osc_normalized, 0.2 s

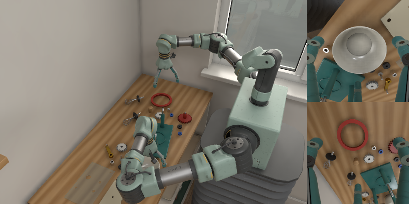R 559 -361 1067, 0 0 -100, -72 69 0, 142, tips 0 -81 147, 70 40 147, -70 41 147. L 414 158 972, 0 0 -100, 23 97 0, 142, tips 0 79 147, 68 -39 147, -68 -39 147. Base. Camera 34 899 2039, 33 -69 -64, -90 -43 0

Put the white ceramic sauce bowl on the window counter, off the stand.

[0.000, 0.000, 0.000, 0.000, 0.000, 0.000, -1.00, 0.000, 0.000, 0.000, 0.000, 0.000, 0.000, 0.000, 0.000, 0.000, -0.098, -0.001, 0.255, 0.000, 0.000, 0.000, -0.99, 0.000, 0.000, 0.000, 0.000, 0.000, 0.000, 0.000, 0.000, 0.000, 0.000, 0.000, 0.000]
